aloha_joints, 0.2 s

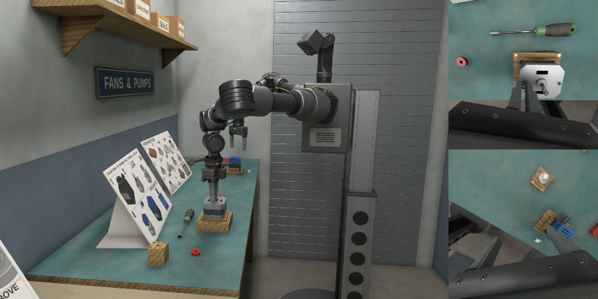R joints 114 51 -127 109 -69 8 94, 484 -391 986, 0 0 -100, 78 -62 1, 94. L joints 101 51 -119 117 -69 -2 146, 445 353 928, 0 0 -100, -14 -99 0, 9. Torso joints 775. Base. Camera 144 1563 1344, 21 -96 -19, -98 -21 0
[1.771, 0.892, -2.072, 2.046, -1.205, -0.043, 2.542, 0.08, 1.995, 0.884, -2.212, 1.906, -1.199, 0.146, 1.636, 0.85, 0.775, 0.000, 0.000, 0.000]

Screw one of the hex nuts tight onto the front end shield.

[1.763, 0.892, -2.073, 2.041, -1.200, -0.050, 2.538, 0.00, 1.995, 0.883, -2.212, 1.906, -1.199, 0.146, 1.636, 0.85, 0.775, 0.000, 0.000, 0.000]
